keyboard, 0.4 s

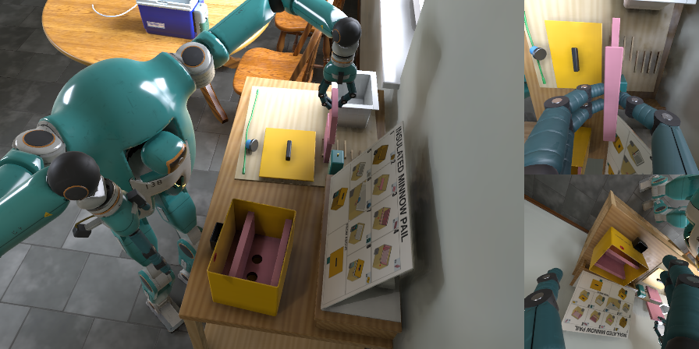R -209 719 441, 28 95 14, -46 0 89, 126, tips 0 -75 146, 12 74 147, -12 74 147. L 217 852 981, 0 100 0, 99 0 -11, 12, tips 0 15 145, 12 -14 146, -12 -14 146. Base. Camera 1942, 0 77 64, 100 0 0

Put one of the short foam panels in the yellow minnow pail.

L> a56 r16 s77 e3 x12
